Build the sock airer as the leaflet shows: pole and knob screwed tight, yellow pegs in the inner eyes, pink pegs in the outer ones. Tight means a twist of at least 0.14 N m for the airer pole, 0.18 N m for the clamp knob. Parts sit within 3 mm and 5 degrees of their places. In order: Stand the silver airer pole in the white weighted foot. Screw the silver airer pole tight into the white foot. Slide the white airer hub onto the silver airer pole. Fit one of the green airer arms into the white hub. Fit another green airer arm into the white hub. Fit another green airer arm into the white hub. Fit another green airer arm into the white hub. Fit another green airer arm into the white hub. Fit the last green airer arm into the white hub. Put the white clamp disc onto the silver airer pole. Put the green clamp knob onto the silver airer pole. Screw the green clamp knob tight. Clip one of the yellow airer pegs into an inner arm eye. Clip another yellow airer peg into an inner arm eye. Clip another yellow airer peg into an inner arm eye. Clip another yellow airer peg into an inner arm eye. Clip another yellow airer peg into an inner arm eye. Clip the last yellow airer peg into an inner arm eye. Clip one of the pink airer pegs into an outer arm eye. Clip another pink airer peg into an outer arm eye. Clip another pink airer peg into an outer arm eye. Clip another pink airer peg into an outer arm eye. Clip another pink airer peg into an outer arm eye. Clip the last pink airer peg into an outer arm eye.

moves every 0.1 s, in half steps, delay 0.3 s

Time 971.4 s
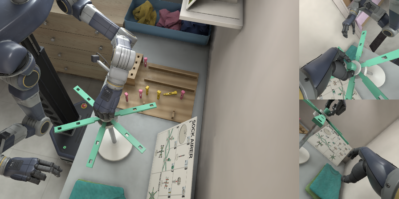C559 R414711298556581483582443500070t515504625i524589626m506589625r490540566l479539560e378734357 L462690349500600499554501584016t512475624i519434626m507455570r490459562l479459556e475681433

Lt499485499i501514497
Lt496496500i503504500
Lt495499500i503501500
Lt495502500i503498500
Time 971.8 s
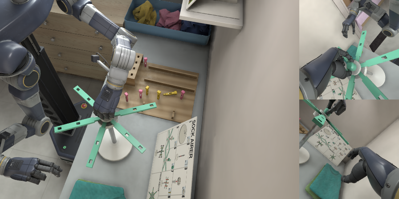C559 R414710298556581483582443500070t515504625i524589626m506589625r490540566l479539560e378734357 L462690349500600499554501584009t503471624i529438626m507455570r490459562l479459556e475681433

Lt498504500i500497500
L499504502t506507500i494493500
Lt515509500i486492500
Lt519508500i483493500
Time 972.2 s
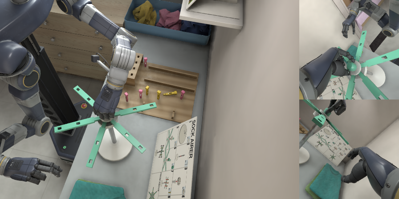C559 R414711298556581483582443500070t515504625i524589626m506589625r490540566l479539560e378734357 L462690349500600499554501584009t496470625i533438626m507455570r490459562l479459556e475681433

Lt514503499i488498499
Lt507495499i495505499
Lt502489498i500511498
Lt500487498i501513498
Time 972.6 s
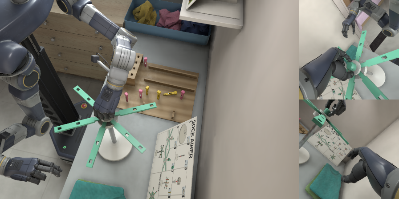C559 R414711298556581483582443500070t515504625i524589626m506589625r490540566l479539560e378734357 L462690349500600499554500584022t513479625i518430626m507455570r490459562l479459556e475682433

Lt497489498
Lt496490498i502511498
Lt495489498i504511497
Lt495488498i506511497
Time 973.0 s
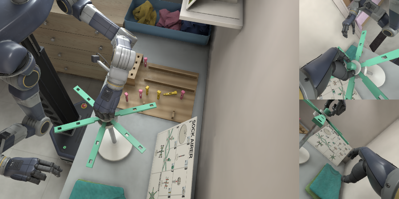C559 R414711298556581483582443500070t515504625i524589626m506589625r490540566l479539560e378734357 L462690349500600499554501584016t517475624i515434626m507455569r490459562l479459556e475682433

Lt494487498i506512497
Lt495486498i505513497
Lt496485498i504513497
Lt498485499i502514497
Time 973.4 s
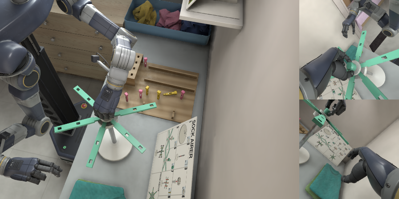C559 R414711298556581483582443500070t515504625i524589626m506589625r490540566l479539560e378734357 L462690349500600499554501584015t511475625i520435626m507455570r490459562l479459556e475682433

Lt500486499
Lt495498500i503502500
Lt495501500i504499500
Lt496503500i503497500
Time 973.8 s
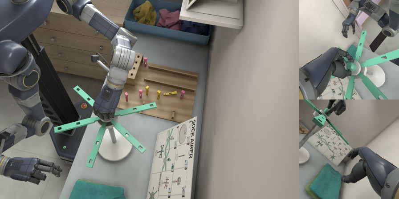C559 R414710298556581483582443500070t515504625i524589626m506589625r490540566l479539560e378734357 L462690349500600499554501584008t502470625i530439626m507455570r490459562l479459556e475682433

Lt503506500i497494500
Lt511509500i489491500
Lt518508500i483492500
Lt516505499i486497500
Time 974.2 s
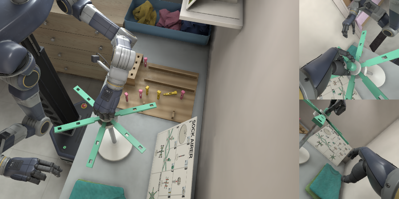C559 R414711298556581483582443500070t515504625i524589626m506589625r490540566l479539560e378734357 L462690349500600499554500584010t496471625i534438626m507455570r490459562l479459556e475681433

Lt510498499i492503499
Lt503492498i498509498
Lt501488498i501513498
Lt498489498
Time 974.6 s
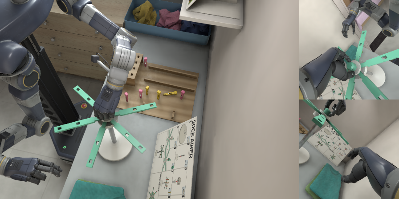C559 R414711298556581483582443500070t515504625i524589626m506589625r490540566l479539560e378734357 L462690349500600499554500584021t515479625i516430626m507455570r490459562l479459556e475682433

Lt497489498i502510498
Lt496489498i503511497
Lt495488498i504511497
Lt495487498i506511497
